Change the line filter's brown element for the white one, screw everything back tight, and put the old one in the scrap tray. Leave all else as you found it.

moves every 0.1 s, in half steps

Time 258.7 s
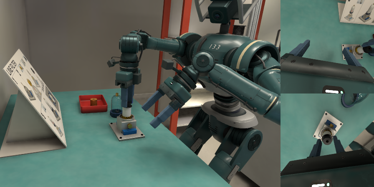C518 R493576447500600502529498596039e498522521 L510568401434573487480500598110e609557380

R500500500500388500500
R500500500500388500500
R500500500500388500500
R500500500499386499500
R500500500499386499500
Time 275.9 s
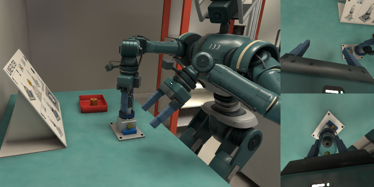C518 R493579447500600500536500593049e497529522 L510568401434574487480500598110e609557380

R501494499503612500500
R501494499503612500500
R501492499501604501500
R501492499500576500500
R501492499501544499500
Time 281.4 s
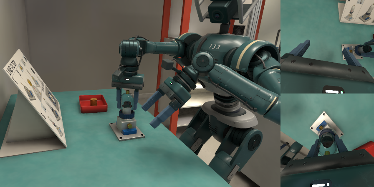C518 R493579447500600501403499524049e497530522 L510568401434574487480500598110e609557380

R500500500501614501500
R500500500501614501500
R500500500503612503500
R500500500501612501500
R500500500501612501500
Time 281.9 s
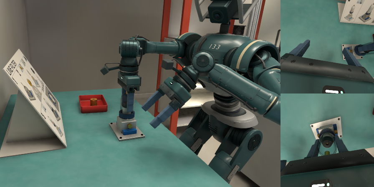C518 R493579447500600501472499596049e497529522 L510568401434574487480500598110e609557380

R500500500501614501500
R500500500501614501500
R500500500503612500500
R500500500503612500500
R500500500503612500500
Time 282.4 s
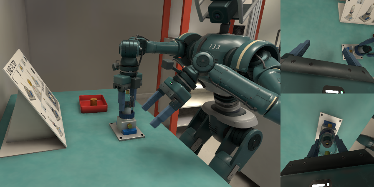C518 R493579447500600501568500573049e497529522 L510568401434573487480500598110e609557380

R500500500503606500500
R501500499503578500500
R501500499501548499500
R501500499501522499500
hold
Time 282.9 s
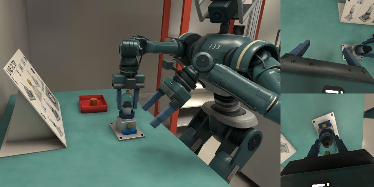C518 R493579447499600501595500530049e497529522 L510568401434573487480500598110e609557380

hold
R500500500501482499513
R500500500501460499500
R500500500501430499500
R503500500500404500500
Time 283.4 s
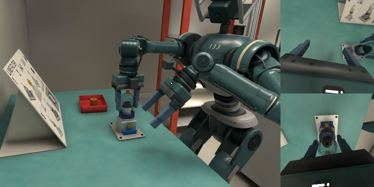C518 R493579447500600501578499563062e498529521 L510568401434573487480500598110e609557380

R500500500500392500500
R500500500500390500500
R500500500503388500500
R500500500501388501500
R500500500500388500500
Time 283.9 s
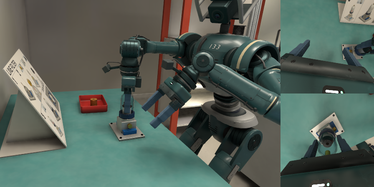C518 R493579447499600502486498599062e498529521 L510568401434573487480500598110e609557380

R499500501500388500500
R500500500501388499500
R500500500501390499500
R500500500500388500500
R499500499500388500500
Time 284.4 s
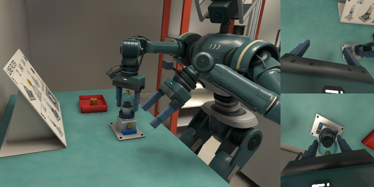C518 R493579447498600501408498539062e498529521 L510568401434573487480500598110e609557380

R500500500501388499500
R500500500501388499500
R500500500499388499500
R500500500499390499500
R500500500500390500500
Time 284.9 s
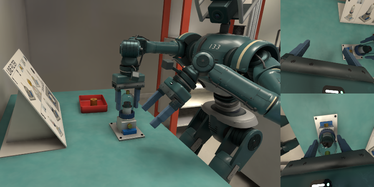C518 R493579447499600500419499441062e497529522 L510568401434573487480500598110e609557380

R500500500501388499500
R500500500501388499500
R500500500500388500500
R500500500500388500500
R500500500500388500500
